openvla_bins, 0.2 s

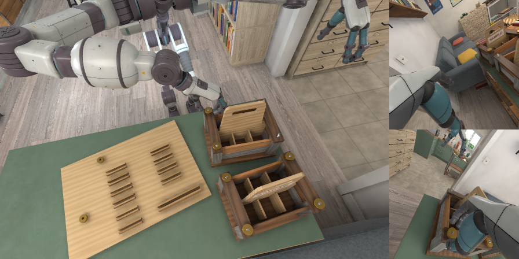R 56 -84 745, 11 52 85, 98 7 -17, 40, tips 22 28 154, 34 88 155, 9 88 155. L 512 -304 684, 8 50 86, -34 -80 50, 119, tips 21 14 152, 30 -130 154, 6 -130 154. Camera 1523, -7 -50 -86

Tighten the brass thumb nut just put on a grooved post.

127 127 130 125 105 88 86 128 128 128 128 128 128 128 128 128 128 128 128 128 128 128 255 128 128 128 128 128 128 128 128 128
